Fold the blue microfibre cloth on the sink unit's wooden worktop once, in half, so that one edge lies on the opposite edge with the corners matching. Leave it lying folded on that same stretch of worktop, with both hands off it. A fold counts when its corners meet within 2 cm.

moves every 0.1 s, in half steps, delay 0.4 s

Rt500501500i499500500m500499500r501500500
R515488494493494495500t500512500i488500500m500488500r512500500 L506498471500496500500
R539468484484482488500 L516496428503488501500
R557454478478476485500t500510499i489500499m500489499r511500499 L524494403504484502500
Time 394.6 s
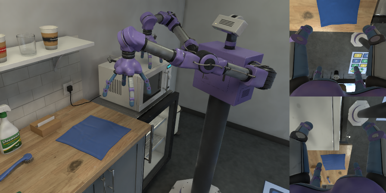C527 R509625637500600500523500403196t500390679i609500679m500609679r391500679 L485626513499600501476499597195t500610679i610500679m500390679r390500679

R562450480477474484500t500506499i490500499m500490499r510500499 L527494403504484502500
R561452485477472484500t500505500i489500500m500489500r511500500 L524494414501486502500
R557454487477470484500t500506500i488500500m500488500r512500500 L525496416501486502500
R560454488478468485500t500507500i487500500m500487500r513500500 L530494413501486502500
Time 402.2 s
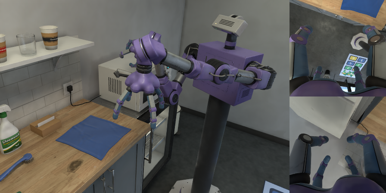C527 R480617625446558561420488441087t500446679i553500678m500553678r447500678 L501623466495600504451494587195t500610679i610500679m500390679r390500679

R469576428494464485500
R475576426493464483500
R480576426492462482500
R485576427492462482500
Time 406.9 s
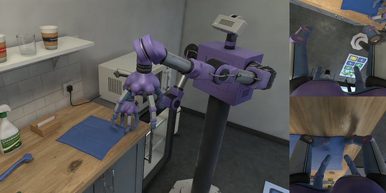C527 R478707553486596475530480407067t500456677i542500676m500542676r458500676 L501623466495600504451494587195t500610679i610500679m500390679r390500679

R497500506t500499504i504500506m500504506r496500506
R498502508t500496505i507500507m500508507r492500507
R498502508
R498502508t500498503i505500504m500506504r494500504
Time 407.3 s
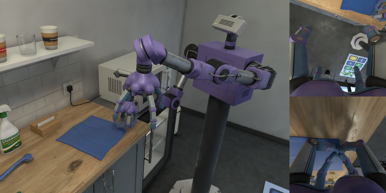C527 R478708554486596474530479407016t500478669i514500665m500514665r486500665 L501623466495600504451494587195t500610679i610500679m500390679r390500679

R497500506t500502500i499500500m500498500r502500500
R499502505
R499502505t500509496i488500494m500487494r513500494
R498502508t500513494i483500491m500483491r517500491
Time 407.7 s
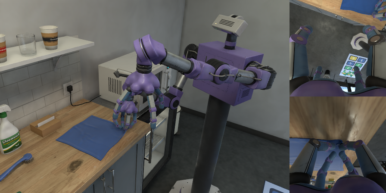C527 R477708556486596474530479407025t500476674i519500673m500520672r480500672 L501623466495600504451494587195t500610679i610500679m500390679r390500679

R498502508t500514493i481500489m500482489r518500489
R498502508t500511494i485500491m500485491r514500491
R497502506t500509496m500486492r514501492
R497502506i487501492m500486492
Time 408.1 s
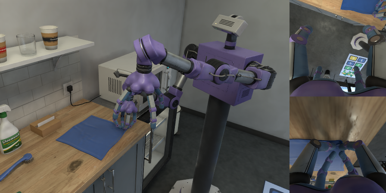C527 R477708557486596474530479407018t500479674i517500672m500517672r483500672 L501623466495600504451494587195t500610679i610500679m500390679r390500679

R498502508t500509495i486501492m500485491r514501492
R498502508t500491507i512501510m500511509r488501510
R500502507t500494506i510501508m500510508r490501508
R499502505t500499501i501501501m500501501r499501501
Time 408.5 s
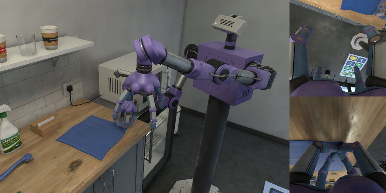C527 R476709559486596474530479407003t500487671i509499669m500510669r491499669 L501623466495600504451494587195t500610679i610500679m500390679r390500679

R498502508t500512493i483501489m500481488r519500488
R496504509t500518489i473500482m500470480r529500480
Ri478500485m500476484r523500484
Rm500478485r521501486
